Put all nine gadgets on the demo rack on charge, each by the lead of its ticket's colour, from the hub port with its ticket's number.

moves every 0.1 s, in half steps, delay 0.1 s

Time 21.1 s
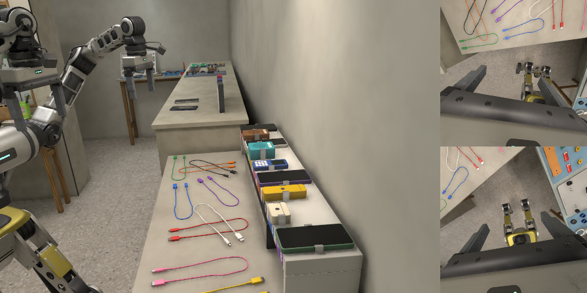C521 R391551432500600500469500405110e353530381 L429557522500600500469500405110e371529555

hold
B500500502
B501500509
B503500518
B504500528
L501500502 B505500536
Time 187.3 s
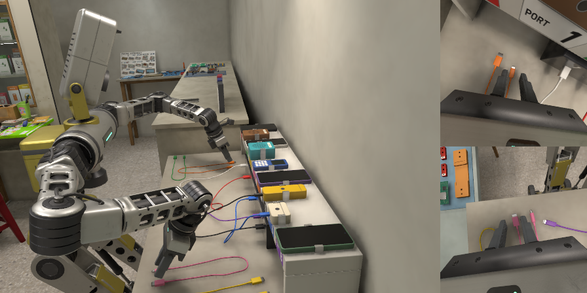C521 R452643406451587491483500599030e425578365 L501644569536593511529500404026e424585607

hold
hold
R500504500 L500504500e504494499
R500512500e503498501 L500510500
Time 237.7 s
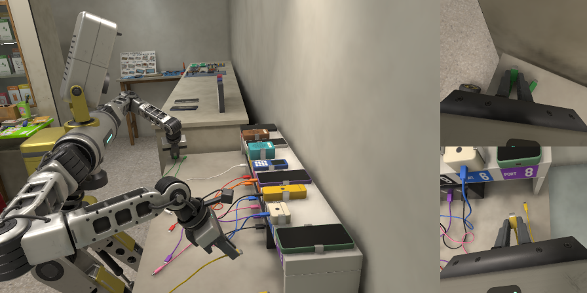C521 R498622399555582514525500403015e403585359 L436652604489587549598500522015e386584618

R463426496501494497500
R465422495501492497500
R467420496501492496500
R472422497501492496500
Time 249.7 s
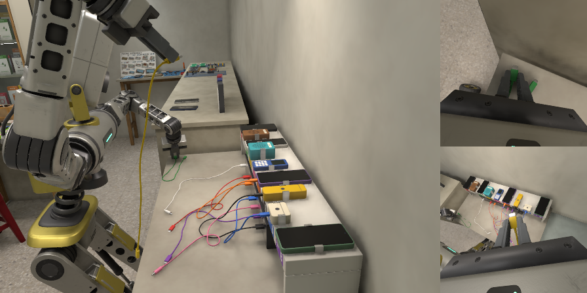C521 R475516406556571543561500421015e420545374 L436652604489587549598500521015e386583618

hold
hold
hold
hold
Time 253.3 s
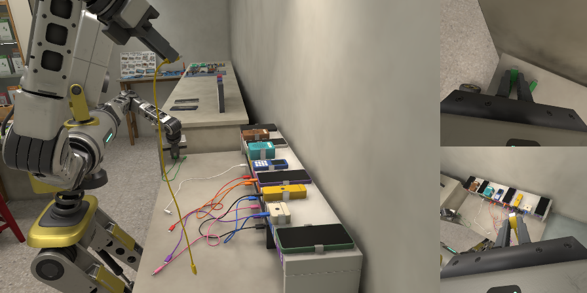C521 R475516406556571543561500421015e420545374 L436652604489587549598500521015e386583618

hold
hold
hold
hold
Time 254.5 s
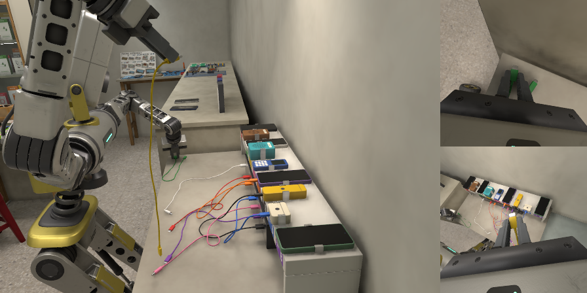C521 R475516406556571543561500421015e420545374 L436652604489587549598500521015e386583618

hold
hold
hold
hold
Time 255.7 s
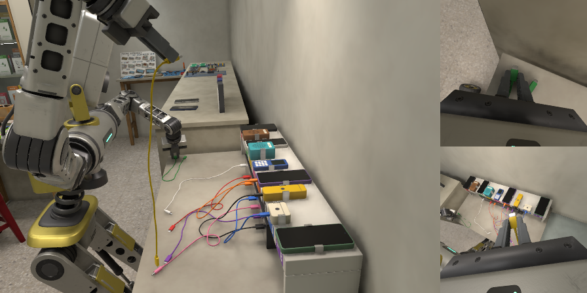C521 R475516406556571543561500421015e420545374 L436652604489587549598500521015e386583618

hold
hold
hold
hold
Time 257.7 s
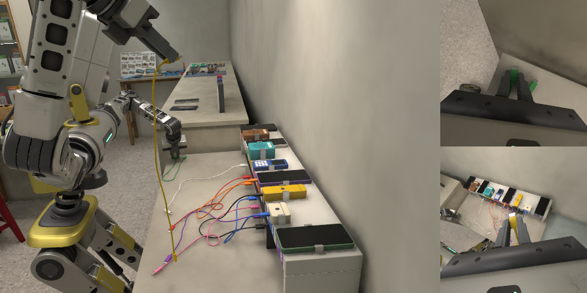C521 R475516406556571543561500421015e420545374 L436652604489587549598500521015e386583618

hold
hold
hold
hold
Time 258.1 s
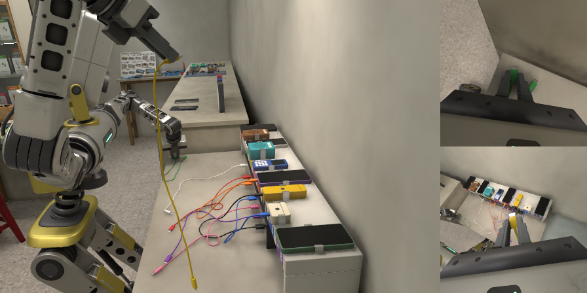C521 R475516406556571543561500421015e420545374 L436652604489587549598500521015e386583618

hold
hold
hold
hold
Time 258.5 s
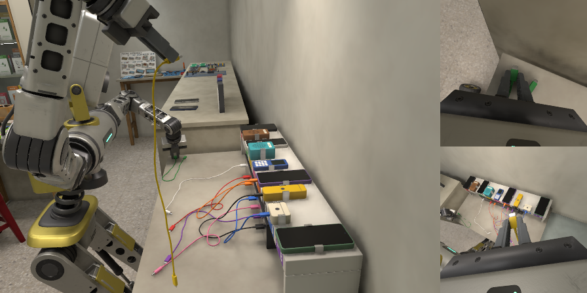C521 R475516406556571543561500421015e420545374 L436652604489587549598500521015e386583618

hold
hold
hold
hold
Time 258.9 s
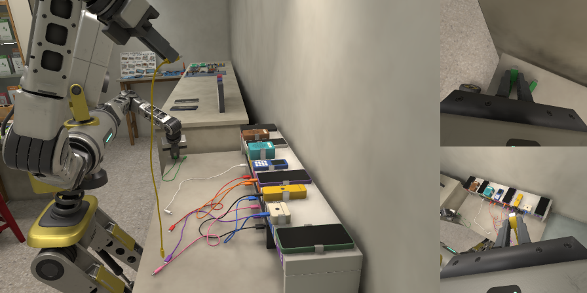C521 R475516406556571543561500421015e420545374 L436652604489587549598500521015e386583618

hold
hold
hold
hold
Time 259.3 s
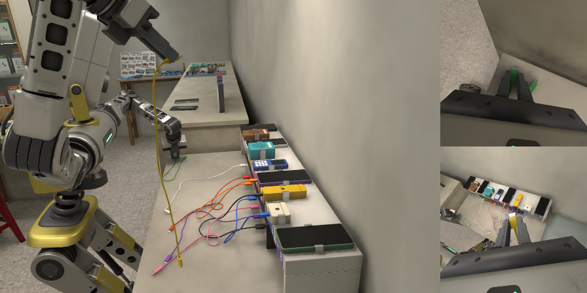C521 R475516406556571543561500421015e420545374 L436652604489587549598500521015e386583618

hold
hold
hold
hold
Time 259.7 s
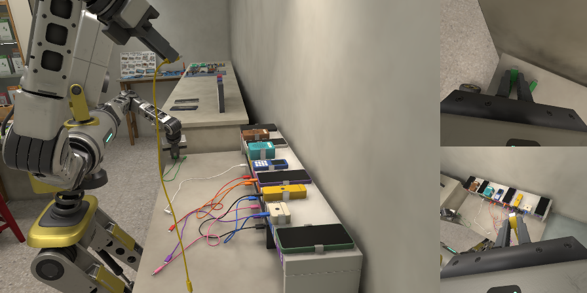C521 R475516406556571543561500421015e420545374 L436652604489587549598500521015e386583618

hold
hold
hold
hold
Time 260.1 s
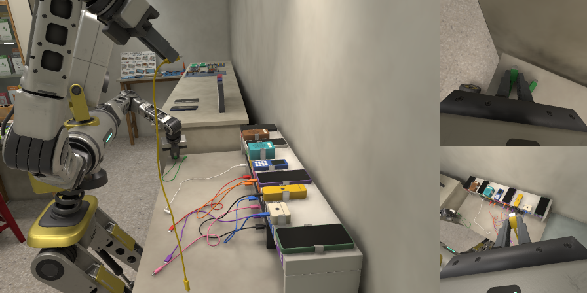C521 R475516406556571543561500421015e420545374 L436652604489587549598500521015e386583618

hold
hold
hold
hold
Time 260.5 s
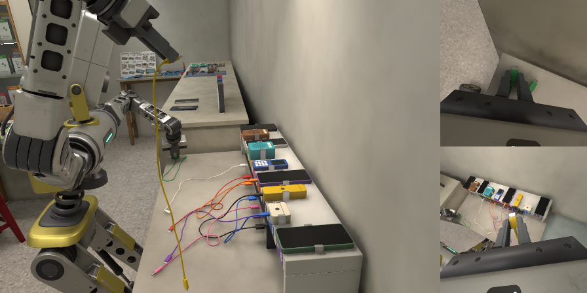C521 R475516406556571543561500421015e420545374 L436652604489587549598500521015e386583618

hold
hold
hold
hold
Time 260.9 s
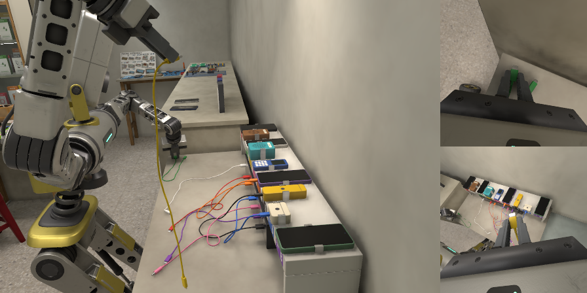C521 R475516406556571543561500421015e420545374 L436652604489587549598500521015e386583618

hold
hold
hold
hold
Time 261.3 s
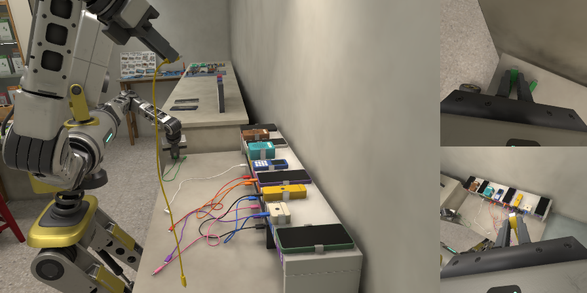C521 R475516406556571543561500421015e420545374 L436652604489587549598500521015e386583618

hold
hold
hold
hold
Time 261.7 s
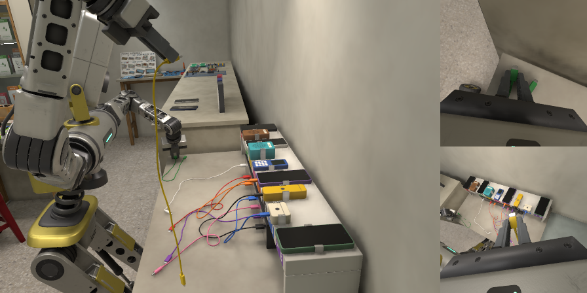C521 R475516406556571543561500421015e420545374 L436652604489587549598500521015e386583618

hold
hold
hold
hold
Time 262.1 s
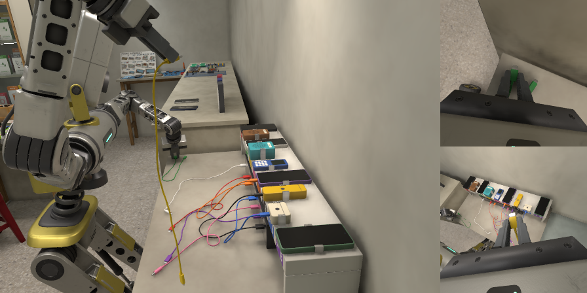C521 R475516406556571543561500421015e420545374 L436652604489587549598500521015e386583618

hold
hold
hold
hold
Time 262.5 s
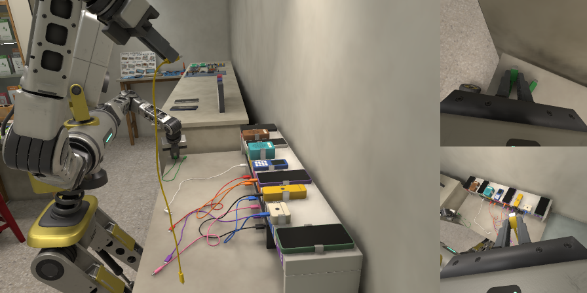C521 R475516406556571543561500421015e420545374 L436652604489587549598500521015e386583618

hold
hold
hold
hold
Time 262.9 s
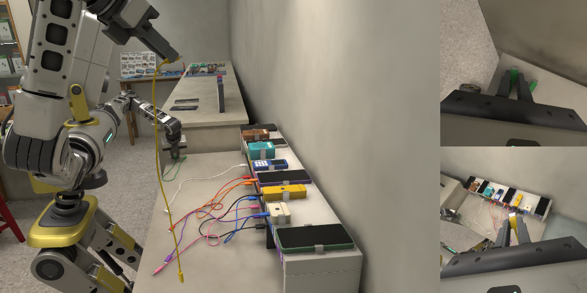C521 R475516406556571543561500421015e420545374 L436652604489587549598500521015e386583618

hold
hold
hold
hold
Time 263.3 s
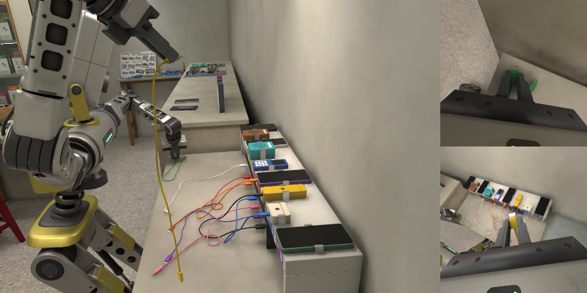C521 R475516406556571543561500421015e420545374 L436652604489587549598500521015e386583618

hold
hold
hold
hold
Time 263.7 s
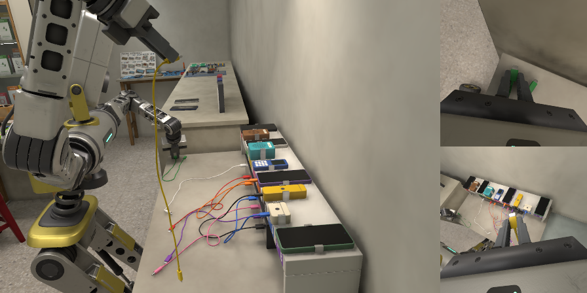C521 R475516406556571543561500421015e420545374 L436652604489587549598500521015e386583618

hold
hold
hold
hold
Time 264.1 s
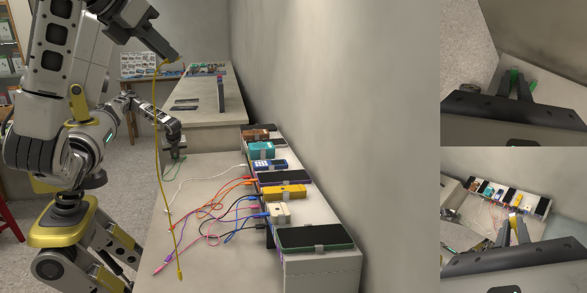C521 R475516406556571543561500421015e420545374 L436652604489587549598500521015e386583618

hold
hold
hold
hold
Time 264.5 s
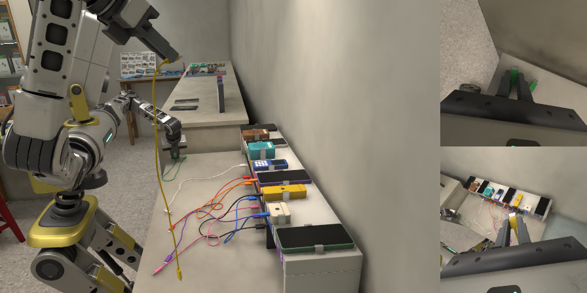C521 R475516406556571543561500421015e420545374 L436652604489587549598500521015e386583618

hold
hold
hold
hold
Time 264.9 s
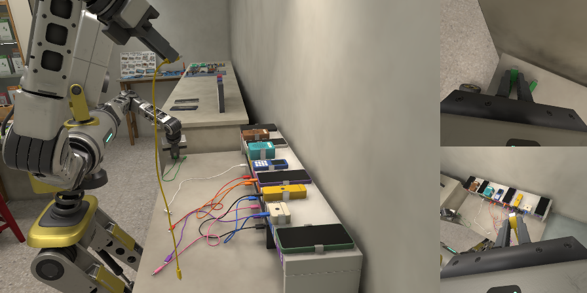C521 R475516406556571543561500421015e420545374 L436652604489587549598500521015e386583618

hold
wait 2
R499500504
R498500507
R498500513500498500500
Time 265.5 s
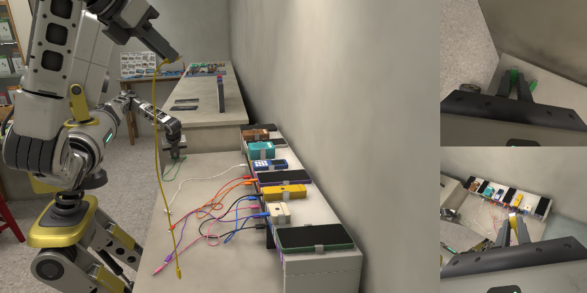C521 R475516407556571543561500421015e420545374 L436652604489587549598500521015e386583618

R498500520500496500500
R497500528500496500500
R494500534500494500500
R491500541500494500500
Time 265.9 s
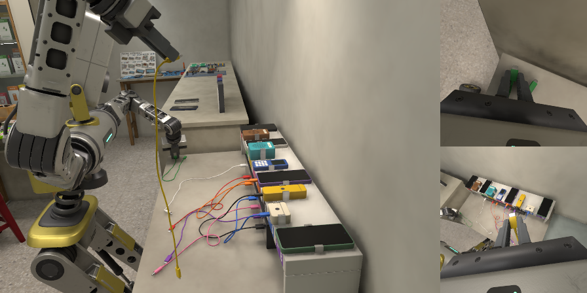C521 R474516413555571545564500423015e421545375 L436652604489587549598500522015e386583618

R490502546500492500500
R489502556500490500500
R489500563500490500500e503490508
R488500571500490500500
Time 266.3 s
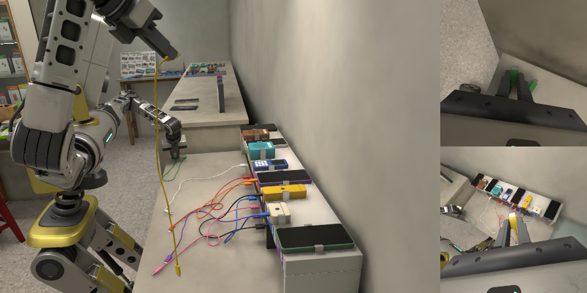C521 R472517424552571548568500427015e422543376 L436652604489587549598500521015e386583618

R487500576502488499500
R488504584502486499500
R487506589500486500500
R486506591500486500500e515480525
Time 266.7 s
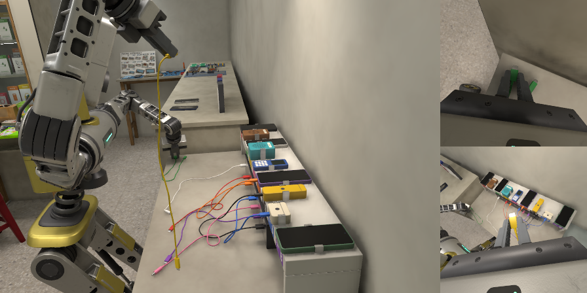C521 R469518444547571553575500434015e426540380 L436652604489587549598500522015e387582618

R488506590500484500500
R487506589500484500500
R487506589500484500500
R485506589500484500500e518480534
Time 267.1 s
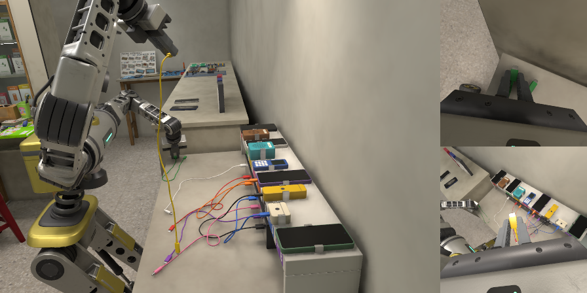C521 R467519464540571558583499444015e430536387 L436652604489587549598500521015e387582618

R485506589502484499500
R487508589502484499500
R489512586500484500500
R490514583500484500500e518486542
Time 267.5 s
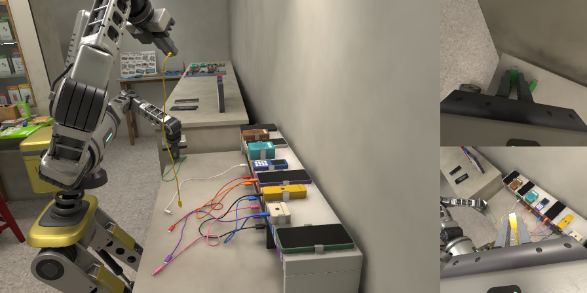C521 R465521482533571562589500454015e435532396 L436652604489587549598500522015e387582618

R492514577500486500500
R494514570502486499500
R494514565502488499500
R494514557500490500500
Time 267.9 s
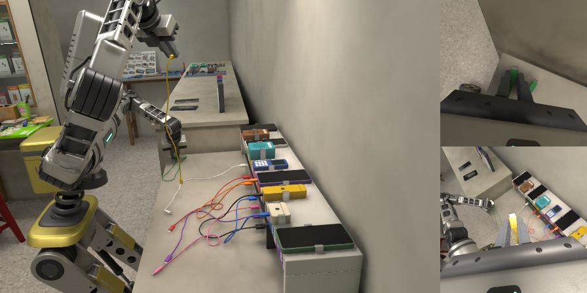C521 R463524496528570565592500462015e439530404 L436652604489587549598500521015e386583618

R494512551500490500500
R496512544500490500500e508494525
R497510535500492500500
R497506528500494500500
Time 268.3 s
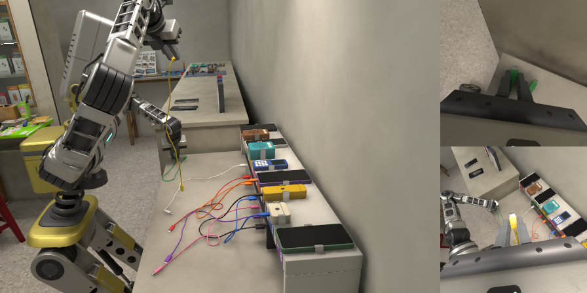C521 R463526505523571567595500468015e441529410 L436652604489587549598500522015e387582618

R497504522
R499504515502498499500
R499502509502498499500
hold
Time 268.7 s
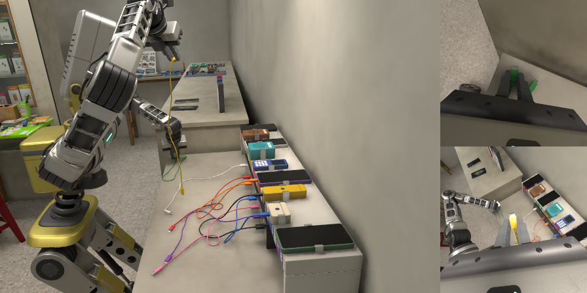C521 R462527509522570568595500470015e442529412 L436652604489587549598500521015e387582618

R501500502
hold
hold
hold
